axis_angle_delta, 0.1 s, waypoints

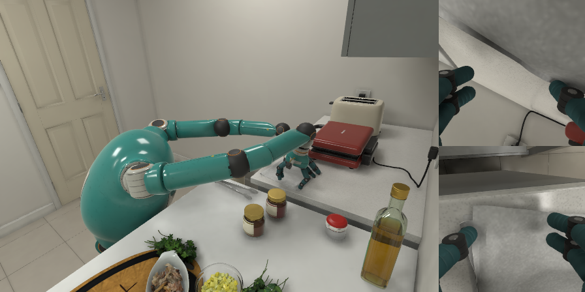R 651 -134 26, -13 14 -98, -69 70 19, 71, tips 0 -45 145, 12 43 145, -12 44 146. L 777 -101 34, 45 -64 -62, 53 75 -39, 76, tips 0 47 145, 12 -46 147, -12 -46 147. Camera 304 -970 614, 6 90 -43, 99 -10 -7

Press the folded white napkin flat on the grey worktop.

right position: 0.0 0.0 -0.2; rotation: 0.61 -0.77 0.16 0.3; gripper: 7.1; thumb: 0.0 0.0 -0.1; index: 0.0 0.0 0.0; middle: 0.0 -0.1 -0.1
left position: 0.0 0.0 0.0; rotation: -0.41 -0.21 0.89 0.1; gripper: 7.8; thumb: 0.0 0.1 0.0; index: 0.0 0.0 0.0; middle: 0.0 0.0 0.0
